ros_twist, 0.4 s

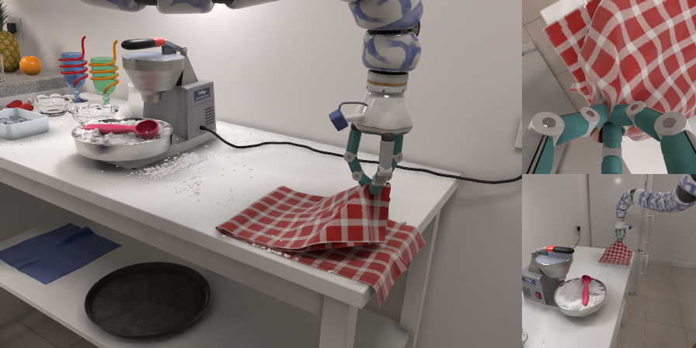R 568 -651 116, 0 0 -100, 81 59 0, 2, tips 0 -9 146, 8 5 144, -6 7 145. Camera -137 -893 406, 78 51 -36, 56 -83 3

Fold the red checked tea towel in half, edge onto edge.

twist: {linear: {x: 0.001, y: 0.065, z: 0.076}, angular: {x: 0.00, y: 0.00, z: 0.07}}
gripper: {position: 0.037}
thumb: {thumb_x: 0.000, thumb_y: 0.000, thumb_z: 0.000}
index: {index_x: 0.000, index_y: 0.000, index_z: 0.000}
middle: {middle_x: 0.000, middle_y: 0.000, middle_z: 0.000}
